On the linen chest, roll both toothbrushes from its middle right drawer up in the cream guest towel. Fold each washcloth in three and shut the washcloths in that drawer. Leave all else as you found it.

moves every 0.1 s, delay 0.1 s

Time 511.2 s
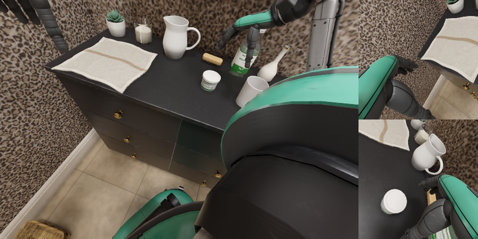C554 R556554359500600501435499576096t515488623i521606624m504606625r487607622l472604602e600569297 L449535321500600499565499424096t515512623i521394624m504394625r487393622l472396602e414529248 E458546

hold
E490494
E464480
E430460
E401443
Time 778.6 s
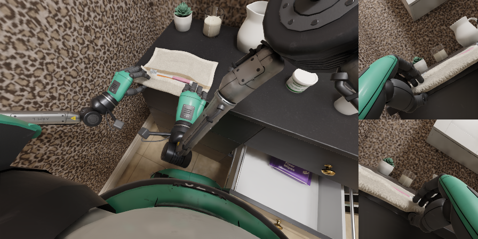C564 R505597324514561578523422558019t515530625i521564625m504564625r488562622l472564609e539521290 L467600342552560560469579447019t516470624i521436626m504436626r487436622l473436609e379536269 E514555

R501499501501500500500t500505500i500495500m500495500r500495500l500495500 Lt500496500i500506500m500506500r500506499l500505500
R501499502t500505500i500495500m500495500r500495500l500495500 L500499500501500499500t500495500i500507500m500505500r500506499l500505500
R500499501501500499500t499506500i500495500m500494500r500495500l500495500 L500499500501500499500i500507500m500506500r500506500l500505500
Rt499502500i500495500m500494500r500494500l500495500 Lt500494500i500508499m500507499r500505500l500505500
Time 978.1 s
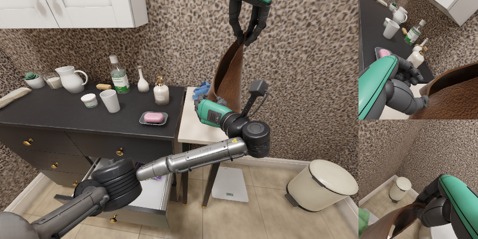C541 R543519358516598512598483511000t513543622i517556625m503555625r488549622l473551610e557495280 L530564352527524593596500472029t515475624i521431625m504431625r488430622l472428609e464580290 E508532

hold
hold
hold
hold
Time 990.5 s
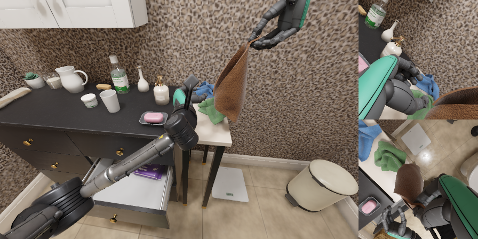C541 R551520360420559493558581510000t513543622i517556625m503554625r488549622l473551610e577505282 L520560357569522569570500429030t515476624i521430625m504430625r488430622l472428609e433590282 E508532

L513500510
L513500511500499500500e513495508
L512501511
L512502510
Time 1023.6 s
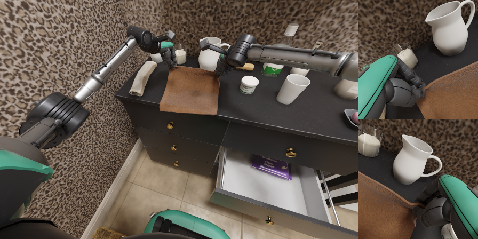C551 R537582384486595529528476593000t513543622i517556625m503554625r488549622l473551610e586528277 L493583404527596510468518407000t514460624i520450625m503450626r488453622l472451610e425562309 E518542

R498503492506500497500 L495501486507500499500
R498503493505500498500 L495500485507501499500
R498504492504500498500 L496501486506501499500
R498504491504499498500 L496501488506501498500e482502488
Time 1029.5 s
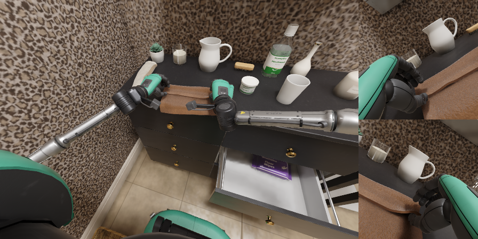C551 R531593364499578563519438576024t515527624i521566625m504567625r487567622l473569610e594540272 L484595374538578551472562426021t515471624i521435625m504435625r488435622l472434610e397576274 E518542

R495496483502500500500t500495500i500504500m500504500r500504500l500504500e503497498 L496496484502500499500t500507500i500494500m500494500r500494500l500493500
R495496482t500498500i500502500m500501500r500501500l500501500e504498498 L496495483503500499500t500502500i500498500m500498500r500498500l500498500
R495498481502500499500t500496500i500503500m500503500r500503500l500503500e504501498 L497497483503500499500t500505500i500495500m500495500r500495500l500495500
R495497482502500499500t500498500e503501498 L497497484502501499500t500502500i500498500m500498500r500498500l500498500
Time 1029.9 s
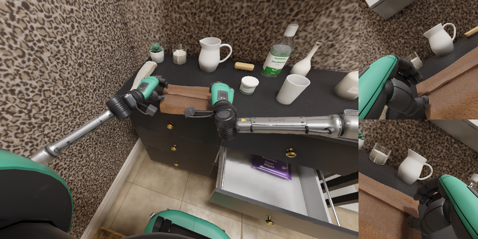C551 R528591357499576565519436575032t515523624i521571625m504570625r487571622l473573610e596539271 L482593368539575553472564429031t515476624i521430625m504430625r488430622l472428610e394576268 E518542

R495498483502500500500t500497500i500503500m500503500r500503500l500503500e502501498 L497498485502501499500t500504500i500496500m500496500r500496500l500496500
R495498483502499500500 L497499485503500499500i500498500m500498500
R496500484502499499500m500502500r500502500l500502500 L497503485503500499500t500503500i500497500m500498500
R497501485502500499500t501498500i500502500m500502500r500502500l500502500 L497505485503500499500t500502500m500498500r500498500l500498500
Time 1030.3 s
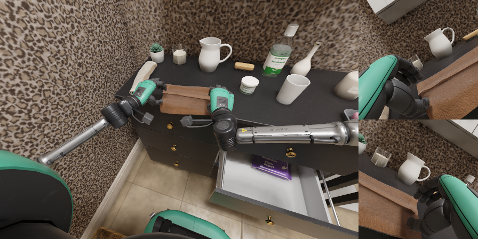C551 R527590350499574568518434573038t514520624i521574625m504573625r487574622l473576610e597539270 L481593362541573556473568431039t515480624i521426625m504426625r488426622l472424610e393578261 E518542

R497505486503500499500 L497507486502500499500t500502500
R496509486504500499500t500498500m500502500r500502500l500502500 L497509487502500499500i500499500
R497512488504500499500m500501500e496507502 L497511489502500499500
R497512490503499499500i500501500m500501500 L497510490502500499500
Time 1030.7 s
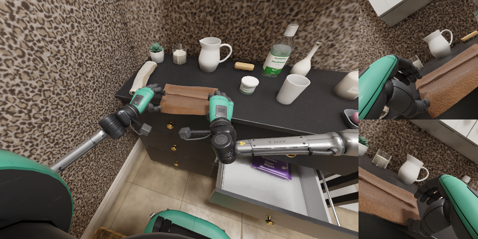C551 R525592344500571571517430569042t515518624i521575625m504576625r487576622l473578610e597542270 L479596356541570558474570434042t515482624i521425625m504424625r488424622l472422610e394581252 E518542

R498509493502499499500t500499500 L498508492502501499500
R499508495 L499506495
R500504498501500500500 L499504498
hold
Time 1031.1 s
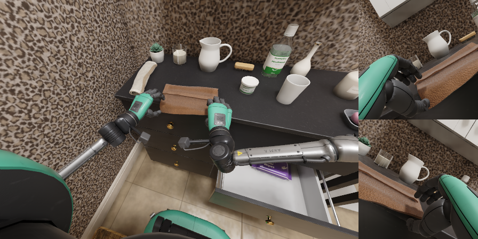C551 R525596342500569573516428568043t515518624i521576625m504576625r487577622l473579610e596544270 L479599353543568559474572436043t515482624i521424625m504424625r488424622l472422610e397584245 E518542

hold
hold
R501502501 L500501499
R502504502 L500502499501500500500
R503508503 L500504499502500500500
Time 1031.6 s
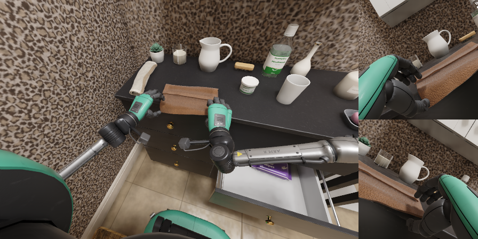C551 R525597342500568573516428567044t515518624i521576625m504576625r487577622l473579610e596545270 L478599353543568559474572436043t515482624i521424625m504424625r488424622l472422610e397584245 E518542

R504510503 L501505499502500499500
R502512502 L501507499503500499500
R501512500 L500508499503500499500
R500509499e496503502 L499508499503500499500
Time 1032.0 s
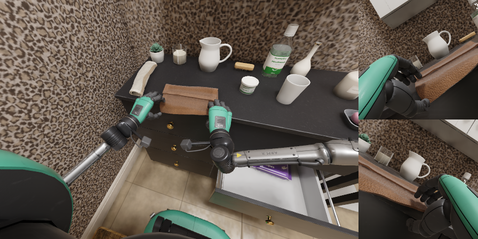C551 R526601343500568573516428567044t515518624i521576625m504576625r487577622l473579610e596547270 L479602353543565562475575438043t515482624i521424625m504424625r488424622l472422610e400587242 E518542

R500506499 L500507499503500499500
R499504498501500499500 L500508499503500499500
R498503496502500499500 L500508499503500498500
R498502494503500500500 L500507499
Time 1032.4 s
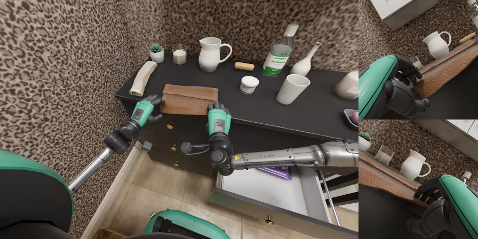C551 R526603343501567574516427566045t515518624i521576625m504578626r487577622l473579610e595548270 L479605353544562565476578442043t515482624i521424625m504424625r488424622l472422610e405591238 E518542

R498502494503500500500m500497499 L500506498502500499500
R498502494502500499500r500499499 L500504499
R498502494503500499500t500503500i500497500m500496500r500496499l500499500 L499502500501500500500t500497500i500502500m500503500r500503500l500501500
R499500498503500499500t500505500i500495500m500495500r500495500l500497500 L500499502501500500500i500501500m500501500r500505500l500505500
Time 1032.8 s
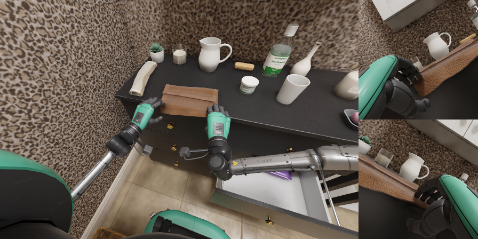C551 R525604340501564577515424563045t515518624i521576625m504578625r487577621l473579610e594550271 L479607352545560566478580444043t515482624i521424625m504424625r488424622l472422610e409593235 E518542

R500498502504500499500t500505500i500492500m500492500r500493500l500494500 L501497503t501488498i500506499m500503499r500505500
R501497504t500505500i500495500m500489500r500495500l500491500 L502495504t500496500i500504500m500504500r500504500l500502500
R501497504t500506500i500493500m500493500r500493500l500490500 L501495504t500495500i500506500m500507500r500506500l500505500
R501496504t500510500i500494500m500493500r500490500l500491500 L501495503t500493501i500510501m500510501r500506500l500510500
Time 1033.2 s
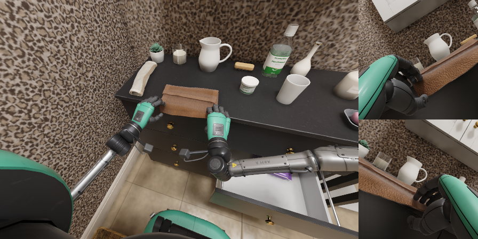C551 R525602341502560580515421560032t515523625i521570626m504570626r487571621l473571610e593551271 L479606353545559567478580444030t515474624i521429625m504429625r488430622l472426610e409593236 E518542

R501496504t500511500i500493500m500492499r500494500 L501495503t500491500i500511500m500511500r500508500l500511500
R501496503t500507500i500494500m500491500r500495500l500494499 L502495503t500494500i500507500m500505500r500505500l501505499
R501496503t500504500i500494500r500494500l500494500 L502496503t500492498i500504498m500503499r500507500l501505499
R501497503t500504500i500494500m500494500l500494500 L501497502t499500500i500502500m500502500r500503500
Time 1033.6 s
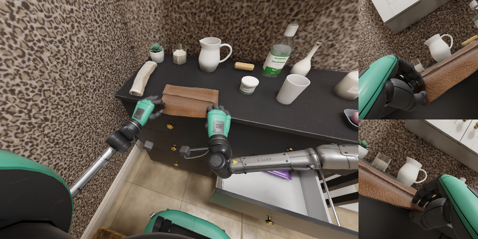C551 R526601342502561580514421560013t515534625i521562626m504563626r487563622l473562609e594550271 L479604355545559567477580444012t515466624i521440625m504439625r488438622l472437609e408593238 E518542

R501497502t500505500i500494500m500493499r500494500l500495500e499495502 L501497502t500498500i500504500m500504500r500506499l500504500
Rt500505499i500494499m500493499r500494500l500494500 Li500502501m500504501r500506499l500504500
R500500501t500505499i500493499m500493499r500494500l500494500 Lt500497500i500504500m500504500l500504500
Rt500506499i499493499m500493499r500494500l500494500 Li500505500m500504500r500505500l500504500
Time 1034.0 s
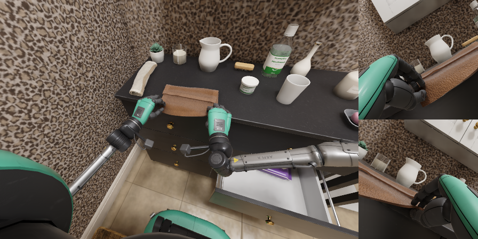C551 R526600343502560580515421560004t515538625i522557626m504557626r487556622l472555610e594548271 L480603355545559567478580444006t515464624i521443625m504443625r488445621l473442609e408593239 E518542

Rt500505500m501495499r501493499l500495500 Lt500497501i500505500m500505500r500504500l500504500
Rt500507498i499494498m501496498r501493499 Lt500497501i500505500m500505500r500504500l500504500
Rt502520492i499487495m501492496 Lt500496500i500505499m500505500r500504500l500505500
Rt504531486i498481492m501489495r501493497 Lt500494500i500505499m500505500r500503500l500505500
